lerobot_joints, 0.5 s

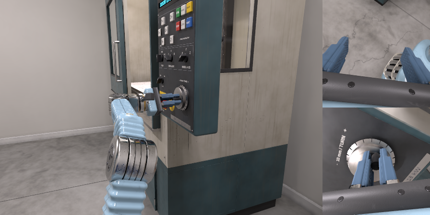R joints -15 10 -17 75 73 -87 141, 464 -554 1071, 0 -100 0, -57 0 -82, 16. L joints -2 -16 -13 89 25 87 108, 377 283 966, 40 -66 -64, -86 -51 -1, 94. Torso joints 255. Camera -277 -219 1227, 92 -34 -22, -35 -94 -2
{"right_j1.pos": -14.9, "right_j2.pos": 9.7, "right_j3.pos": -16.6, "right_j4.pos": 75.4, "right_j5.pos": 72.8, "right_j6.pos": -87.3, "right_j7.pos": 141.0, "right_grip.pos": 17, "left_j1.pos": -2.1, "left_j2.pos": -16.0, "left_j3.pos": -13.0, "left_j4.pos": 88.6, "left_j5.pos": 24.7, "left_j6.pos": 86.7, "left_j7.pos": 107.6, "left_grip.pos": 100, "t1.pos": 254.9}

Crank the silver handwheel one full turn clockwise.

{"right_j1.pos": -13.3, "right_j2.pos": 12.9, "right_j3.pos": -17.0, "right_j4.pos": 76.3, "right_j5.pos": 73.6, "right_j6.pos": -86.3, "right_j7.pos": 144.9, "right_grip.pos": 15, "left_j1.pos": -2.0, "left_j2.pos": -15.9, "left_j3.pos": -13.1, "left_j4.pos": 88.6, "left_j5.pos": 24.7, "left_j6.pos": 86.7, "left_j7.pos": 107.6, "left_grip.pos": 100, "t1.pos": 254.7}
